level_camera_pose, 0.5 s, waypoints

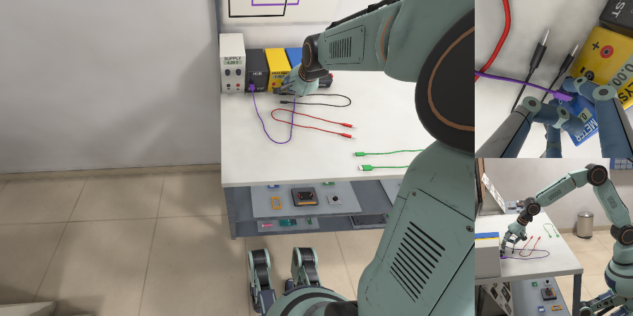R 206 426 560, 6 84 55, 10 -55 83, 33, tips 0 28 102, 20 11 147, -20 11 146. Base. Camera 451, 0 84 55, 100 0 0
R552607390506584555510445583033t500500500i500500500m500500500 B500500500

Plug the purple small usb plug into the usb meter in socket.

R552606390506584555510445583004t500500499i478489491m521488492
